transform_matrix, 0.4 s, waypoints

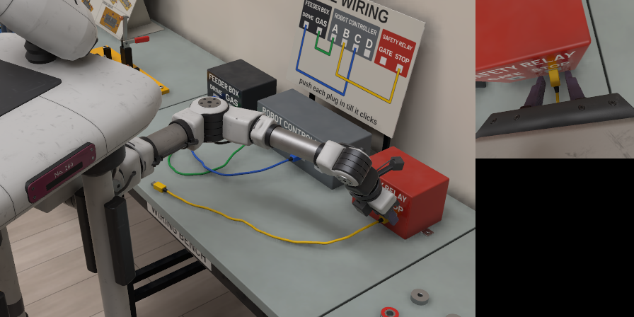R 714 -450 57, 54 -21 -82, -37 -93 0, 39. Base. Camera -581 -849 1049, 72 44 -54, 53 -85 0
matrix: 0.757 -0.369 0.539 0.714 -0.302 -0.930 -0.211 -0.450 0.579 -0.003 -0.815 0.057; gripper: 0.039
base: 0.000 0.000 0.000

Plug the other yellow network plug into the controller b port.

matrix: 0.775 -0.317 0.547 0.687 -0.263 -0.948 -0.179 -0.425 0.575 -0.005 -0.818 0.094; gripper: 0.040
